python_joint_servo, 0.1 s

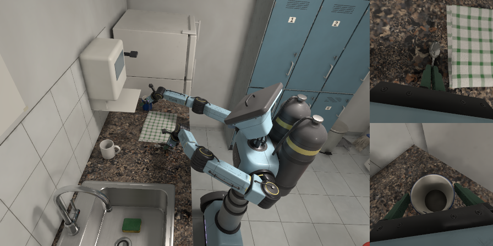R joints 85 41 -70 24 56 -50 24, 675 -638 65, 57 -43 -70, -59 -81 2, 110. L joints 102 -21 -110 61 -97 64 -108, 494 -206 16, 46 -12 -88, -26 -97 0, 5. Torso joints 230. Camera 453 773 1064, -5 -76 -65, -100 0 8
right.servo_j([1.478, 0.714, -1.229, 0.418, 0.976, -0.872, 0.413])
right.gripper.move(0.110)
left.servo_j([1.772, -0.370, -1.920, 1.063, -1.684, 1.110, -1.879])
left.gripper.move(0.005)
torso.move(0.230)

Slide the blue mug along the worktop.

right.servo_j([1.477, 0.718, -1.230, 0.425, 0.974, -0.874, 0.418])
left.servo_j([1.796, -0.352, -1.907, 1.092, -1.676, 1.122, -1.875])
left.gripper.move(0.000)
